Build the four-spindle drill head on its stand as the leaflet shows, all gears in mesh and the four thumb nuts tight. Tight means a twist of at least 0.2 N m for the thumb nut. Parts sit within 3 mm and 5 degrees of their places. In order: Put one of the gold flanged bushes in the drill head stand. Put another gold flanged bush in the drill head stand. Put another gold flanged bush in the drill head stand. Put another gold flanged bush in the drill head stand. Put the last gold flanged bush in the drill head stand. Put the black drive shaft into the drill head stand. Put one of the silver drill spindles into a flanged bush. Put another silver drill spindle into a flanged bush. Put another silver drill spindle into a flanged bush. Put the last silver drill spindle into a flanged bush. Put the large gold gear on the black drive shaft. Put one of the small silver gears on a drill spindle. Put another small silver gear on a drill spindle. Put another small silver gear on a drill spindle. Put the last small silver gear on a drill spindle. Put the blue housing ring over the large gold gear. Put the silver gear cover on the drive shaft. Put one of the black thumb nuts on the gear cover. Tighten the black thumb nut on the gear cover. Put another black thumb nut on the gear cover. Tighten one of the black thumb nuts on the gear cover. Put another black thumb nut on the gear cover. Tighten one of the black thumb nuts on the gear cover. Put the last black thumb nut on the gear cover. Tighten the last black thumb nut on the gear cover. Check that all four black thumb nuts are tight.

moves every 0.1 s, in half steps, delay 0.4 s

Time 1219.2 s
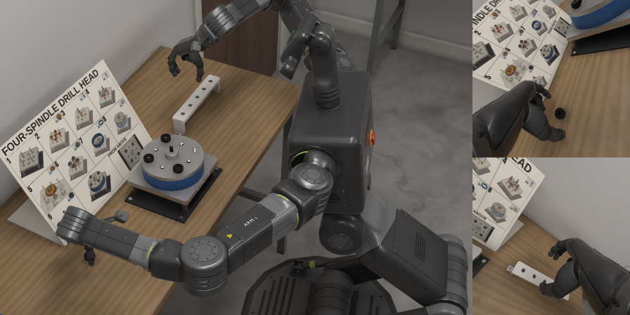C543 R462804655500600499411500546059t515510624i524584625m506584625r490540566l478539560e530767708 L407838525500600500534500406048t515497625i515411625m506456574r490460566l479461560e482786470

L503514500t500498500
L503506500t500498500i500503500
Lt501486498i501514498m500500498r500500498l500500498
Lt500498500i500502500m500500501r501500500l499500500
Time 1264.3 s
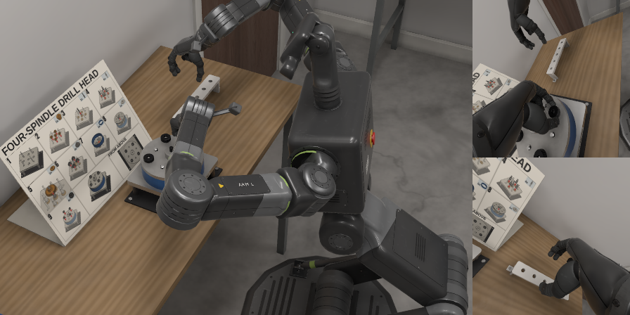C543 R462804655499600499411500546059t515510624i524584625m506584625r490540566l478539560e530767708 L469817595500600500533501406012t511472625i520437626m507455569r490458562l478460556e472761493

Lt495501500i504498500
Li503496500
Lt502505500i499494500
Lt510508500i491492500
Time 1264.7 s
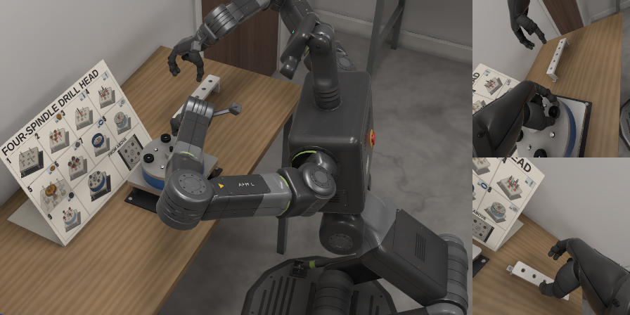C543 R462804655500600499411500546059t515510624i524584625m506584625r490540566l478539560e530767708 L469817594500600500533500406004t502467625i528442626m507455569r490458562l478460556e472761493

Lt516508500i485493500
Lt515506499i486495500
Lt509499499i492502499
Lt504492498i498508498
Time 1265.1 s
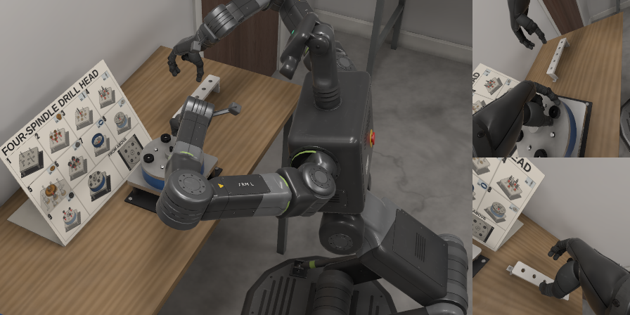C543 R462804655500600499411500546059t515510624i524584625m506584625r490540566l478539560e530767708 L469817595499600500533500406007t498469625i531438626m507455569r490458562l478460556e472761493

Lt501487498i501513498
Lt498488498i501512498
Li502511498
Lt497489497i503511497
